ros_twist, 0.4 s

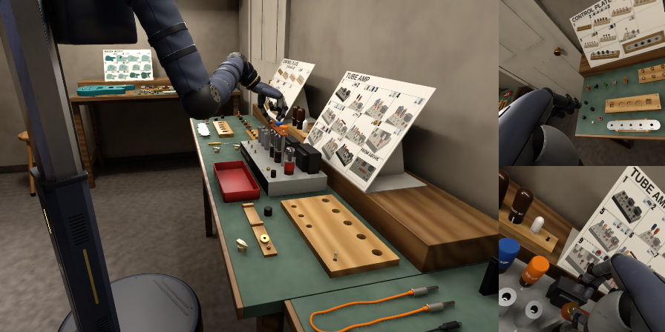R 520 -231 185, 9 -6 -99, 81 -58 11, 20, tips 14 34 122, 24 69 125, 7 69 125, -10 41 62, -21 40 58. L 459 330 454, 0 0 -100, -100 0 0, 96, tips 15 12 123, 21 -106 124, 4 -106 125, -13 -107 122, -28 -104 102. Base. Camera -290 -956 450, 64 67 -38, 72 -69 0

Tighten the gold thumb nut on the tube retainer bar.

right_twist: {linear: {x: 0.000, y: -0.001, z: 0.000}, angular: {x: 0.00, y: 0.00, z: 0.00}}
right_gripper: {position: 0.035}
right_thumb: {thumb_x: -0.001, thumb_y: 0.005, thumb_z: 0.000}
right_index: {index_x: -0.001, index_y: -0.003, index_z: -0.001}
right_middle: {middle_x: 0.000, middle_y: 0.000, middle_z: 0.000}
right_ring: {ring_x: 0.000, ring_y: -0.001, ring_z: 0.007}
right_little: {little_x: -0.001, little_y: -0.001, little_z: 0.003}
left_twist: {linear: {x: -0.001, y: 0.001, z: 0.000}, angular: {x: 0.00, y: 0.00, z: 0.00}}
left_gripper: {position: 0.096}
left_thumb: {thumb_x: 0.000, thumb_y: 0.000, thumb_z: 0.000}
left_index: {index_x: 0.000, index_y: 0.000, index_z: 0.000}
left_middle: {middle_x: 0.000, middle_y: 0.000, middle_z: 0.000}
left_ring: {ring_x: 0.000, ring_y: 0.000, ring_z: 0.000}
left_little: {little_x: 0.000, little_y: 0.000, little_z: 0.000}
cmd_vel: {linear: {x: 0.000, y: 0.000}, angular: {z: 0.002}}
